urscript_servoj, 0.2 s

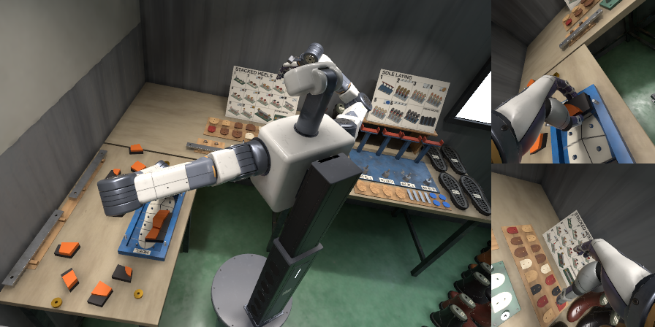R joints 72 62 -43 112 -112 95 -141, 539 -317 377, 0 0 -100, 100 0 0, 96, tips 15 -12 123, 21 106 124, 4 106 125, -13 107 122, -28 104 102. L joints 35 92 -76 129 40 -23 32, 359 328 60, 0 1 -100, -86 52 1, 38, tips 14 -20 124, 23 -73 125, 7 -74 125, -10 -43 56, -22 -42 51. Torso joints 757. Camera -471 631 1066, 57 -46 -68, -50 -85 16
servoj([1.2623, 1.0802, -0.7419, 1.9542, -1.9607, 1.6590, -2.4631]) # right
rq_move(0) # right
set_thumb([0.015, -0.012, 0.123]) # right
set_index([0.021, 0.106, 0.124]) # right
set_middle([0.004, 0.106, 0.125]) # right
set_ring([-0.013, 0.107, 0.122]) # right
set_little([-0.028, 0.104, 0.102]) # right
servoj([0.6081, 1.6132, -1.3346, 2.2473, 0.6959, -0.4051, 0.5533]) # left
rq_move(153) # left
set_thumb([0.014, -0.020, 0.124]) # left
set_index([0.023, -0.073, 0.125]) # left
set_middle([0.007, -0.074, 0.125]) # left
set_ring([-0.010, -0.043, 0.056]) # left
set_little([-0.022, -0.042, 0.051]) # left
set_torso([0.757])

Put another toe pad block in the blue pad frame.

servoj([1.2619, 1.0811, -0.7416, 1.9548, -1.9603, 1.6586, -2.4631]) # right
servoj([0.6039, 1.6098, -1.3394, 2.2415, 0.6794, -0.3998, 0.5630]) # left
rq_move(193) # left
set_thumb([0.016, -0.036, 0.121]) # left
set_index([0.023, -0.065, 0.123]) # left
set_middle([0.006, -0.065, 0.122]) # left
set_ring([-0.010, -0.042, 0.056]) # left
set_little([-0.021, -0.041, 0.051]) # left
